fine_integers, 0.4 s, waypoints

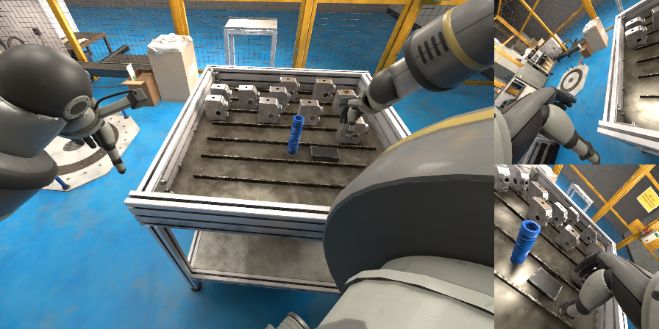R 423 -613 165, 0 0 -100, 69 -73 0, 57, tips 13 4 105, 17 74 106, 3 74 106, -10 74 103, -23 76 91. L 596 -38 274, 0 0 -100, -100 0 0, 81, tips 13 10 103, 18 -89 104, 3 -89 105, -11 -90 102, -24 -88 86. Camera 209 -51 551, 53 -44 -73, -64 -77 0
42286,-61345,16471,29185,11621,-16,5730,1290,432,10497,1750,7423,10562,321,7423,10551,-1022,7446,10257,-2292,7565,9149,59639,-3834,27404,22234,-22194,-3,8060,1262,1031,10331,1774,-8899,10427,335,-8948,10526,-1055,-9014,10208,-2357,-8787,8574

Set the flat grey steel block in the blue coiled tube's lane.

done
